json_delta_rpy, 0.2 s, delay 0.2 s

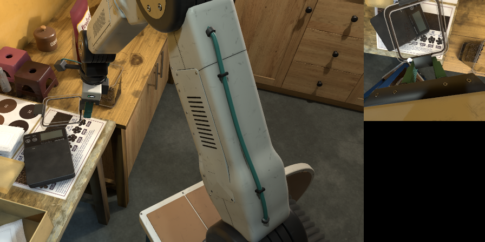R 325 -617 840, 19 -9 -98, -39 -92 1, 37. Camera 507 71 1583, -40 -52 -75, -85 52 9

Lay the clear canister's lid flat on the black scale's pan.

{"arm": {"position": {"x": 26.8, "y": 18.7, "z": -25.6}, "rotation": {"roll": -0.1, "pitch": 0.2, "yaw": 5.5}, "grip": 0.25}}
